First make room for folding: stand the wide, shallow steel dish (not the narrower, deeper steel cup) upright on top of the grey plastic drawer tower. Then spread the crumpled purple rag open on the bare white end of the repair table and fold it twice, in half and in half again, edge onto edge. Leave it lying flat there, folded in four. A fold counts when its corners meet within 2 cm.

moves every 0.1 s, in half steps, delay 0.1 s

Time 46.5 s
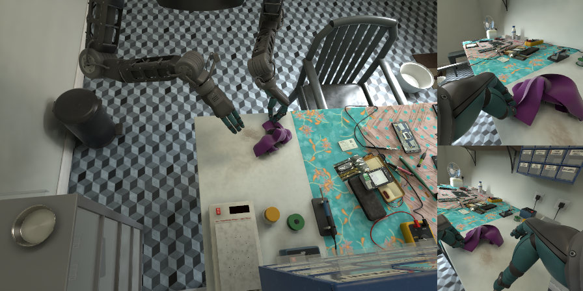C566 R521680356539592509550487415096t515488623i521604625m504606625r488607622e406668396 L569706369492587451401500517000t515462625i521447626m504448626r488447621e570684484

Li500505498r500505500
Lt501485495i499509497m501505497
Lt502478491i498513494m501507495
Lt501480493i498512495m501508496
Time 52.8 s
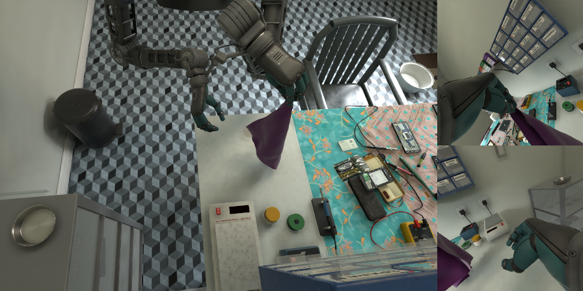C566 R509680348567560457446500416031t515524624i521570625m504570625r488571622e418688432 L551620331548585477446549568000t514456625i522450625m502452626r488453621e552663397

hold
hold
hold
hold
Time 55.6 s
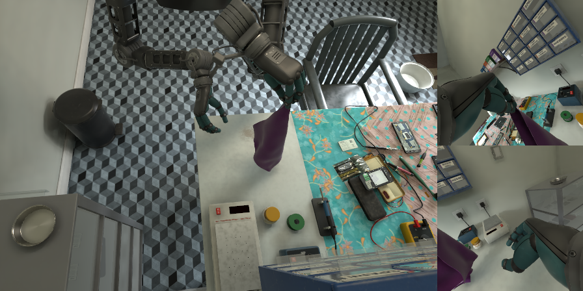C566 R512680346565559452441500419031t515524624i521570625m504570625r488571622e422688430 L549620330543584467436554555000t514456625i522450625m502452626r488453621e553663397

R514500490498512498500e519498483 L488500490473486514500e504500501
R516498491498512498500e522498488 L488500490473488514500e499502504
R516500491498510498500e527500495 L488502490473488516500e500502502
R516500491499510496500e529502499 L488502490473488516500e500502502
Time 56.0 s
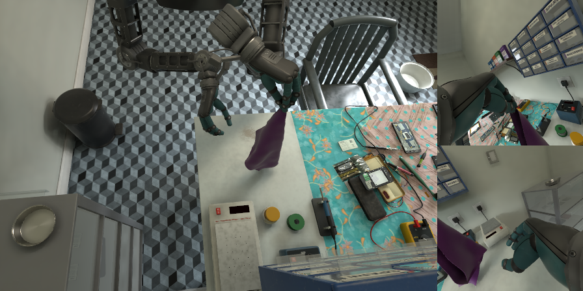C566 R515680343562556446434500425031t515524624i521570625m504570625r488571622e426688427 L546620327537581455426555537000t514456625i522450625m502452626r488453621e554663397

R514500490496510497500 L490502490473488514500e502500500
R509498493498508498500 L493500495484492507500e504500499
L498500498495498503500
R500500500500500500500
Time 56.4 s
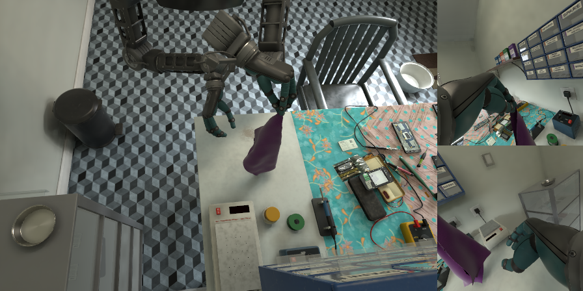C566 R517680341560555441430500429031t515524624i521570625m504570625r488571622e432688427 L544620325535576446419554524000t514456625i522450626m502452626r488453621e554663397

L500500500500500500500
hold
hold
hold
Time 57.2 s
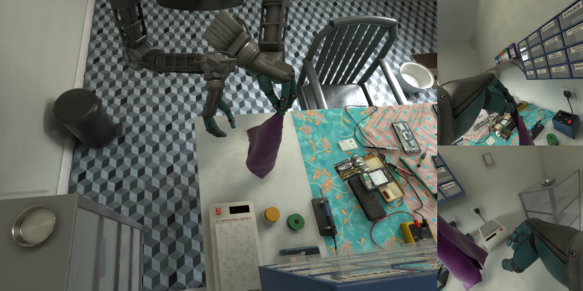C566 R517680341560555441430500429031t515524624i521570625m504570625r488571622e432688427 L544620325534576446419554524000t514456625i522450626m502452626r488453621e554663397

hold
hold
hold
hold
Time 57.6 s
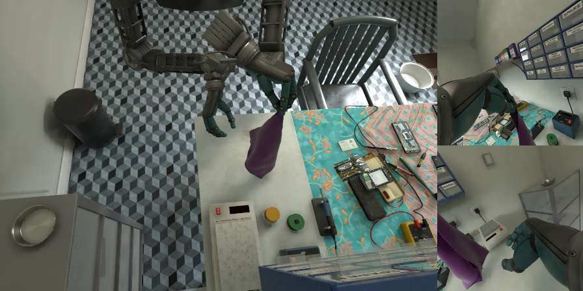C566 R517680341560555441430500429031t515524624i521570625m504570625r488571622e432688427 L544620325534576446419554524000t514456625i522450626m502452626r488453621e554663397

hold
hold
hold
hold
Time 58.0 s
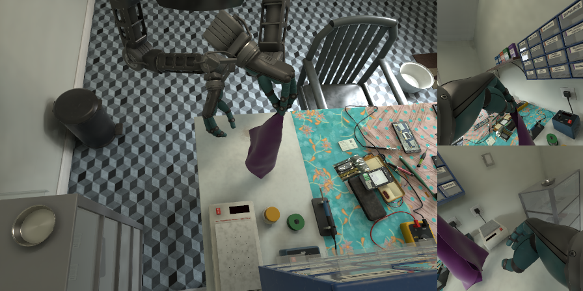C566 R517680341560555441430500429031t515524624i521570625m504570625r488571622e432688427 L544620325534576446419554524000t514456625i522450626m502452626r488453621e554663397

hold
R506500501 L503500496505486497500e472496497
R500500500 L500500500500500500500e500500500
hold
hold
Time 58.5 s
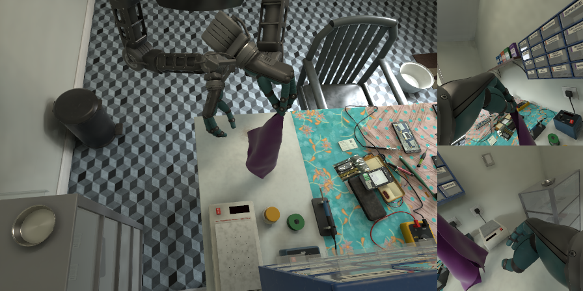C566 R517680341559555441430500429031t515524624i521570625m504570625r488571622e432688427 L544620325535577446419554524000t514456625i522450626m502452626r488453621e553663397

hold
hold
hold
hold
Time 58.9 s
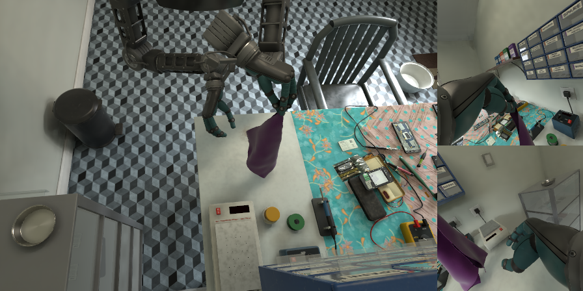C566 R517680341560555441430500429031t515524624i521570625m504570625r488571622e432688427 L544620325534577446419554524000t514456625i522450626m502452626r488453621e554663397

hold
hold
hold
R500502500e495488503 L500502500e503496509
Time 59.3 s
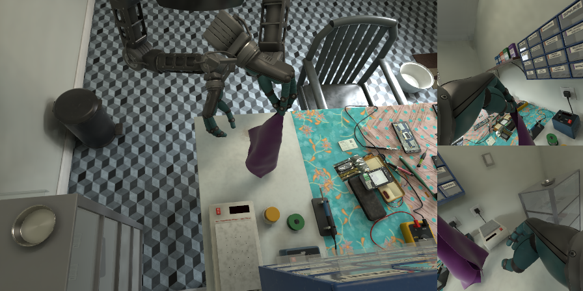C566 R517680341560555441430500429031t515524624i521570625m504570625r488571622e432688427 L544620325534577446419554524000t514456625i522450626m502452626r488453621e554663397

Re493478507 Le506490513
Re493472507 Le507488517
Re491470507 Le507486519
Re490464508 Le506484521
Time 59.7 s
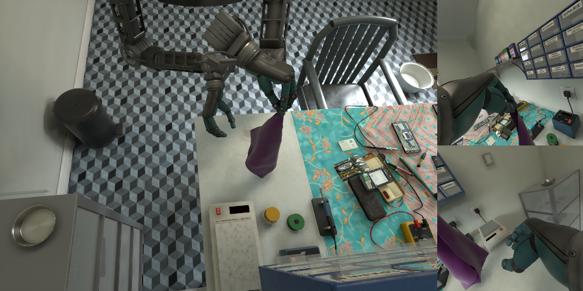C566 R517680341560555441430500429031t515524624i521570625m504570625r488571622e431684427 L544620325535577446419554524000t514456625i522450626m502452626r488453621e555662399

Re492462509 Le506482523
Re493462507 Le508480522
Re493462507 Le508478522
Re495462505 Le506478521
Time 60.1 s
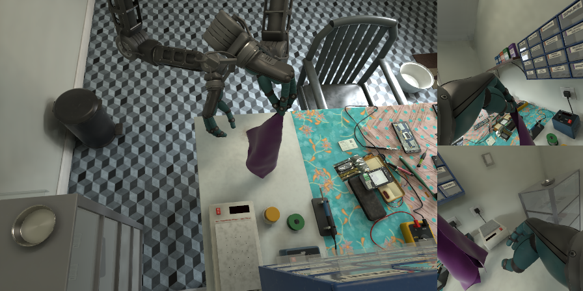C566 R517680342560555441430500429031t515524624i521570625m504570625r488571622e429676429 L544620325535576446419554524000t514456625i522450626m502452626r488453621e556658404

Re495466505 Le505480519
R500500500e497472504 Le505482517
Re498476502 Le504486513
hold
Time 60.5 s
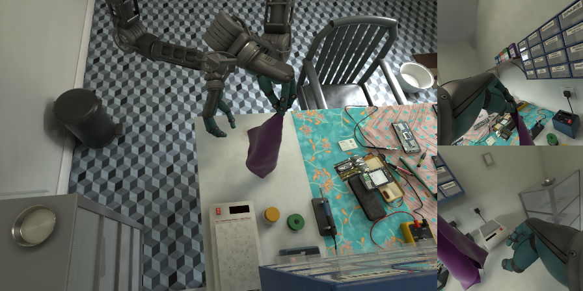C566 R517680341560555441430500429031t515524624i521570625m504570625r488571622e428668430 L544620325535576446419554524000t514456625i522450626m502452626r488453621e558653408

Re500492502 L500498500e501494504
L500498500
hold
hold
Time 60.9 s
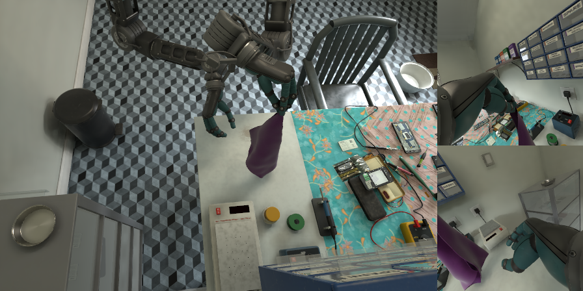C566 R517680341560555441430500429031t515524624i521570625m504570625r488571622e428666430 L544620325535577446419554524000t514456625i522450626m502452626r488453621e558652409

hold
hold
hold
hold
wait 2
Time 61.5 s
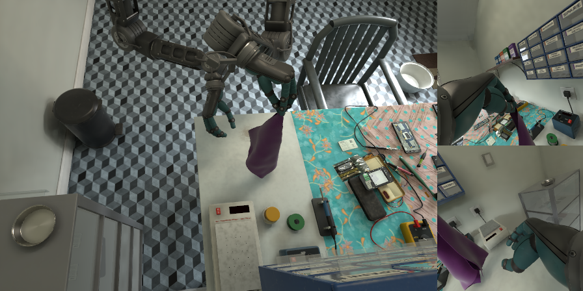C566 R517680341560555441430500429031t515524624i521570625m504570625r488571622e428666430 L544620325535577446419554524000t514456625i522450626m502452626r488453621e558652409

R500500500498500498500t500499500i500501500m500501500r500501500 L500500500502498500500
R508500503491502492500t500498500i500502500m500502500r500502500 L500498498513492496500
R513502508484502485500 L501496496524486492500
R519502509481502480500 L503496494530484491500e454478474
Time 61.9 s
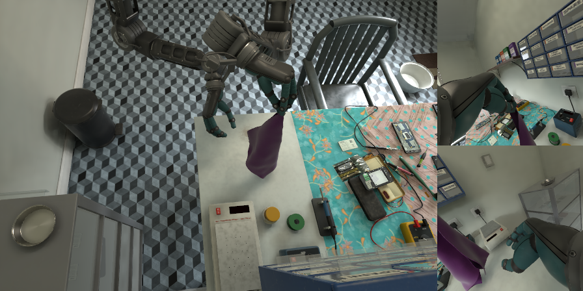C566 R518680342561551439429500429033t515523624i521571625m504571625r488572622e428666431 L544620325537578450419554524000t514456625i522450626m502452626r488453621e557651407

R517504509481502480500 L503496494530482491500e433484486
R518504511481502480500 L501496496530482491500e424484491
R516504511481502480500 L499498496530484491500e435482491
R511502506488502488500 L501500496519490493500
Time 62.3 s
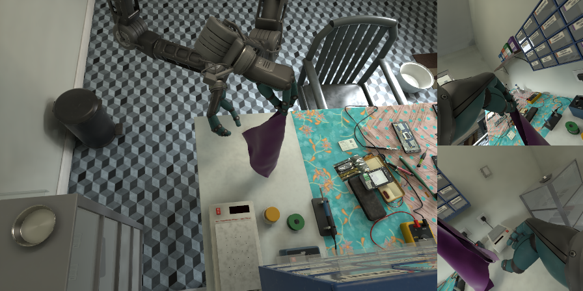C566 R522680344566533432428500430035t515522624i521572625m504572625r488573622e429667433 L545620325547584474419553526000t514455625i522449626m502452626r488453621e544646403

hold
hold
hold
hold
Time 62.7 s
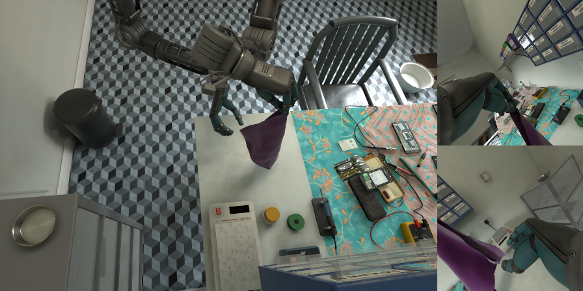C566 R523680344567526430428500431035t515522624i521572625m504572625r488573622e430667434 L546620324550585483420553527000t514455625i522449626m502452626r488453621e540645402

R500500500
hold
hold
hold
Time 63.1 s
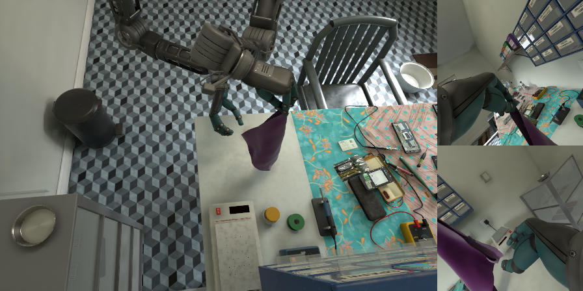C566 R523680344567526430427500431035t515522624i521572625m504572625r488573622e430667434 L545620324550585483420553527000t514455625i522449626m502452626r488453621e540645402

hold
hold
hold
hold
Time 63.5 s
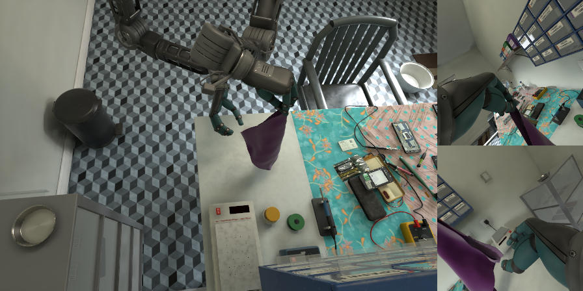C566 R523680344567526430427500431035t515522624i521572625m504572625r488573622e430667434 L545620324550585483420553527000t514455625i522449626m502452626r488453621e540645402

hold
hold
hold
hold
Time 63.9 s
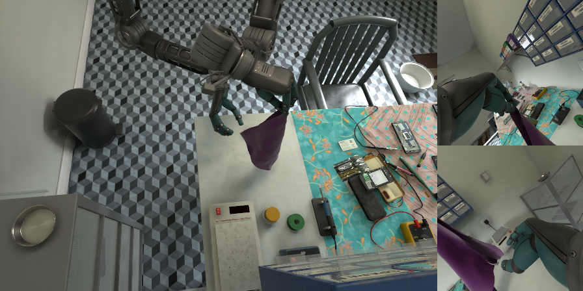C566 R523680344567526430427500431035t515522624i521572625m504572625r488573622e430667434 L545620324550585483420553527000t514455625i522449626m502452626r488453621e540645402

hold
hold
hold
hold
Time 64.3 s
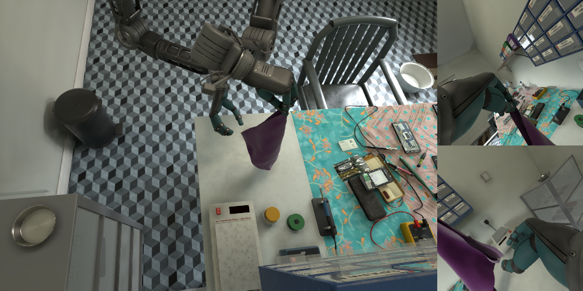C566 R523680344567526430427500431035t515522624i521572625m504572625r488573622e430667434 L545620324550585483420553527000t514455625i522449626m502452626r488453621e540645402

hold
hold
hold
hold
hold
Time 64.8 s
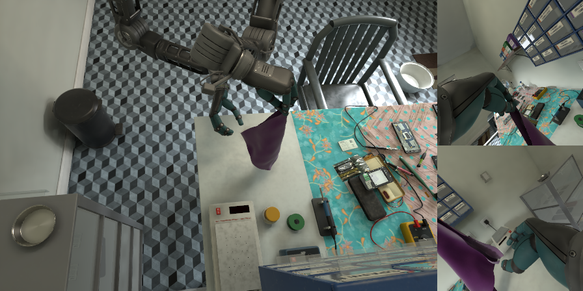C566 R523680344567526430427500431035t515522624i521572625m504572625r488573622e430667434 L545620324550585483420553527000t514455625i522449626m502452626r488453621e540645402

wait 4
R499492492t500505500i500495500m500495500r500494500
R499484484
R499480480t500505500i500495500m500495500r500494500
R499484480t500504500i500495500m500496500r500496500
R505490481t501508498i500495499m500497499
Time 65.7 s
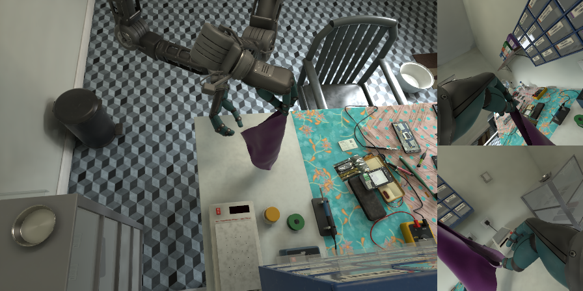C566 R523677342567526430428500431025t515527624i521567625m504567625r488567622e430667432 L545620324550585483420553527000t514455625i522449626m502452626r488453621e540645402

R511496482t500502500i500498500m500498500
R516502480t501509498i500495499m500497499
R518506481t500497501i500501500m500501500
R517506483t500497501m500501500
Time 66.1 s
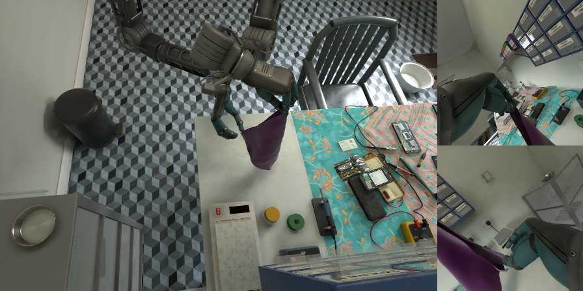C566 R525676337567526430427500431015t515533623i521562625m504563625r488564622e433666430 L545620324550585483420553527000t514455625i522449626m502452626r488453621e540645402

R515504482
R508504489
R503500496
hold
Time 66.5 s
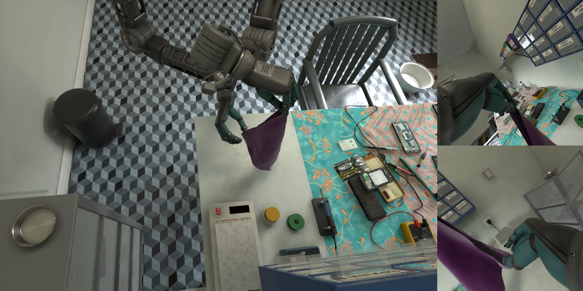C566 R528677334567526430428500431019t515530624i521564625m504564625r488564622e437665427 L546620324550585483420553527000t514455625i522449626m502452626r488453621e540645402

hold
hold
hold
hold
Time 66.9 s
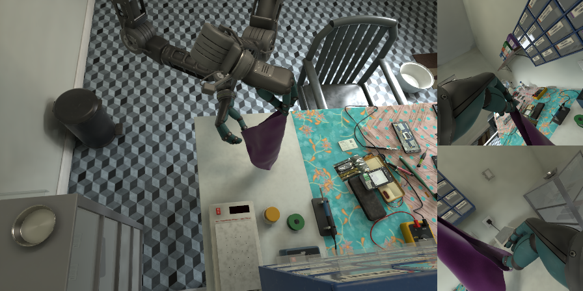C566 R528677334567526430428500431019t515530624i521564625m504564625r488564622e437665427 L545620324550585483420553527000t514455625i522449626m502452626r488453621e540645402

hold
hold
hold
hold
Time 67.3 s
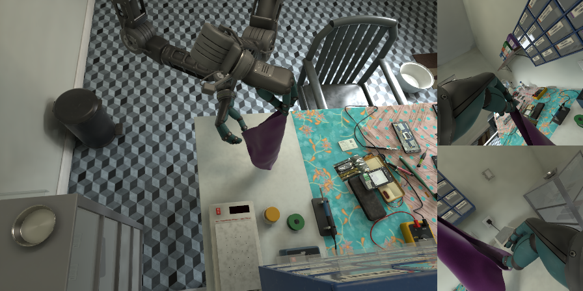C566 R528677334567526430428500431019t515530624i521564625m504564625r488564622e437665427 L545620324550585483420553527000t514455625i522449626m502452626r488453621e540645402

hold
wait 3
Rt500505500i500496500m500496500r500494500
hold
Rt500505500i500496500m500495500r500494500
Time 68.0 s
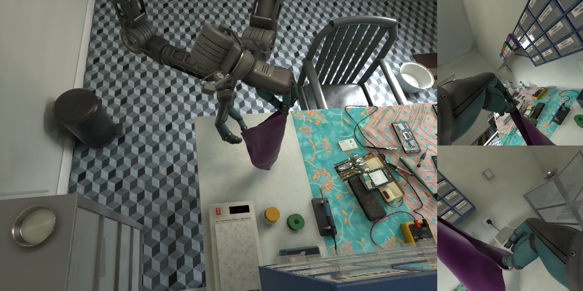C566 R528677334567526430428500431014t515532625i521562625m504562625r488561622e437665427 L545620324550585483420553527000t514455625i522449626m502452626r488453621e540645402

Rt500505500i500496500m500495500r500494500
Rt500504500i500496500m500495500r500494500
Rt500505500i500496500m500495500r500494499
Rt500505500i500496500m500495500
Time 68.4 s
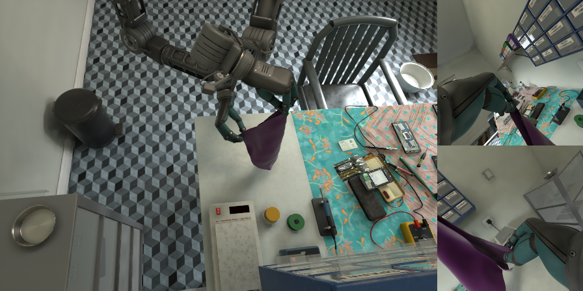C566 R528677334567526430428500431003t515538625i521557625m504556625r488553622e437665427 L545620324550585483420553527000t514455625i522449626m502452626r488453621e540645402

Rt500505500i500496500m500495500
Rt499506500i500495500m500495500r500496500
Ri500494500m500495500
Rt500506499i500493499
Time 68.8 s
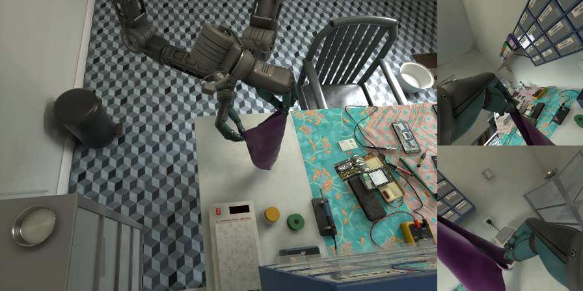C566 R528677334567526430428500431000t515541626i521554626m504551626r488549622e437665427 L545620324550585483420553527000t514455625i522449626m502452626r488453621e540645402

Rt501510497i499492497m500495498
Rt502522492i498487495m501492496
Rt503532487i497481492m501490495
Rt504535485i498478491m501489495
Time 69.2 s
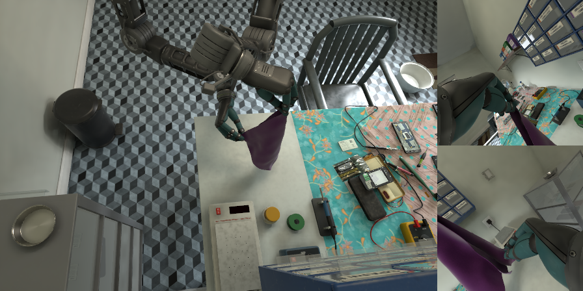C566 R528677334567526430428500431000t515542626i521553626m504548626r488547621e437665427 L545620324550585483420553527000t514455625i522449626m502452626r488453621e540645402

Rm501490495
Rt503534485
hold
hold
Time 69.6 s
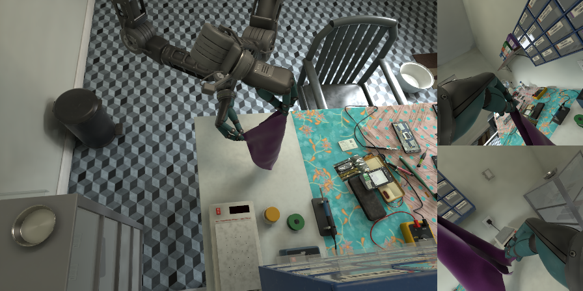C566 R528677334567526430428500431000t513544625i520553626m502546626r488547621e437665427 L545620324550585483420553527000t514455625i522449626m502452626r488453621e540645402

R484492501507492509500t505533485e472498495 L503504509503512505500
R467482502515484521500e448498493 L505508519507522509500e527520517
R459476503516480525500e443498490 L504512523508526512500e540522517
R463474502516480523500i499478490e446494484 L505512519508526512500e540520515
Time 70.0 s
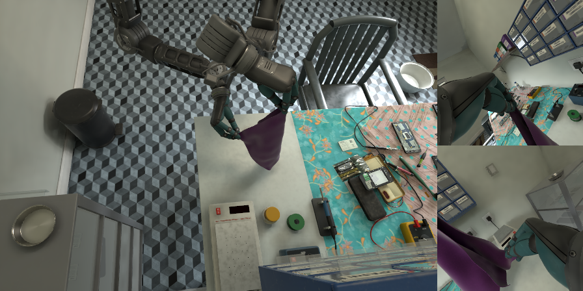C566 R524675335569537437433498426000t513544625i520553626m502546625r488547621e431665426 L546621327545587480421549537000t514454625i522449626m502452626r488453621e543647404

R467472502516480523500 L507512519508528512500e538518517
R465474502516480523500 L505512519508528512500t505471486e535516518
R465474502516480523500 L504514521510526512500e527516521
R465474502516480523500 L504514521510526514500e518518525
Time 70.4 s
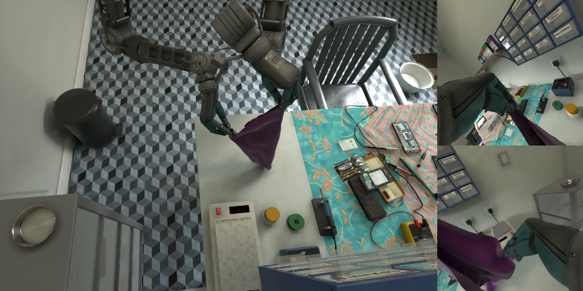C566 R516670336569556454446498416000t514546625i522554627m502547626r488547621e420663422 L546624331532592478427539556000t513454624i522449626m502451626r488453621e551651408

R467474502516480525500i497477490 L507514519508526514500
R469472503514480525500 L506514521508526512500
R471470505512480524500 L504514521510526510500
R473470505512480526500 L505514519511526508500
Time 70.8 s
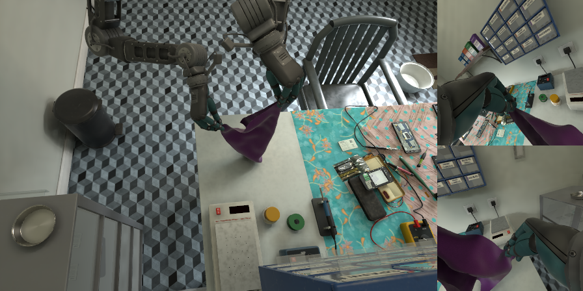C566 R509665337563572471459498409000t515546625i523554627m502547626r488547621e412659414 L547627336519596479437529572000t513453624i522449626m502451627r488453621e554655414

R475468506509482528500 L503514517509524506500
R476464508505482529500 L505514517510522504500
R478464510505480529500 L505516519511522504500
R480464509505480529500 L503516519511524506500
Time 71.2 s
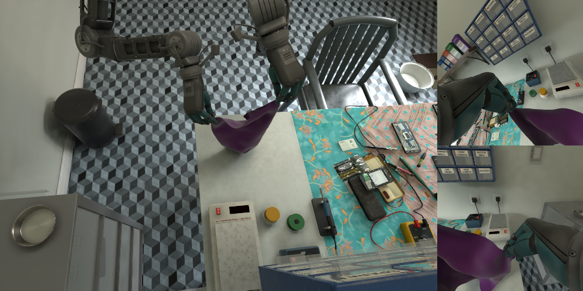C566 R503658339549585483473496404000t515546625i523554627m502547626r488547621e408653406 L548630340512598483450521584000t512453624i522450626m501451627r488453621e556658419

R480464509505482529500e498468453 L503516519511524506500
R482464509505482529500e500466453 L505516519511522504500
R482464509505482531500 L505516519511522504500e528504513
R482462511505482529500 L505516519511524504500e545500512
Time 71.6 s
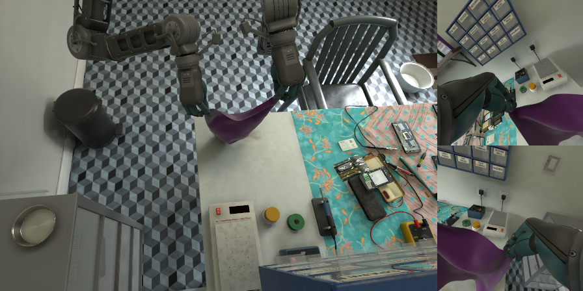C566 R498651342531595492488496401000t515547625i523554627m502547626r488547621e407647396 L548634344506599489465512593000t512453624i522450625m501450627r488453621e558660423

R482464511505482529500 L505516519510524504500e549500511
R480464509505482529500 L503516519509522506500e547500510
R482464509505482529500 L503516519511522506500e547496512
R484466509503482527500 L505514519511522504500e543494512
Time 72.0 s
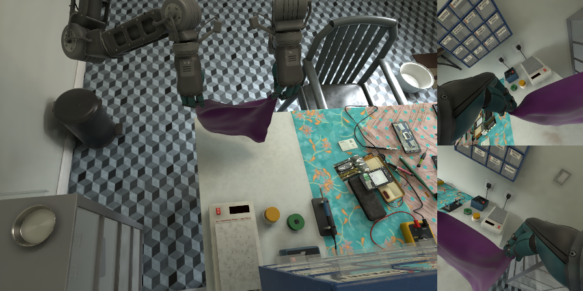C566 R493643344510599498502498400000t515547625i523554627m502547626r488547621e408640388 L548638349502600496482504598000t512452624i522451625m501450627r488453621e568660425

R489480506503488517500 L504510513508514503500e527496509
R495494503501496506500 Le510500502
hold
hold
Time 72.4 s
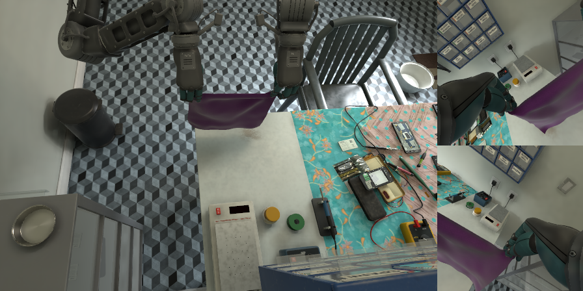C566 R490640346500600500510500400000t515547625i523554627m502547626r488547621e409635384 L549639351499600500491500600000t512452624i522451625m501449627r488453621e574659427

hold
hold
hold
hold
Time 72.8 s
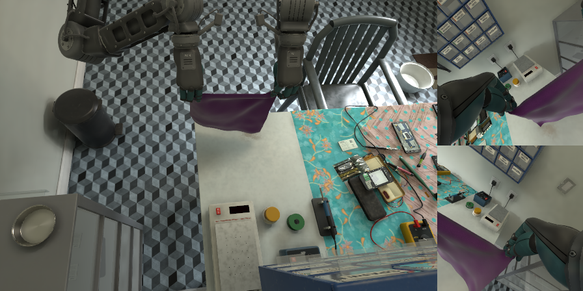C566 R491640345500600500510500400000t515547625i523554627m502547626r488547621e409635384 L549639351499600500490500600000t512452624i522451625m501449627r488453621e574659427

hold
hold
hold
hold
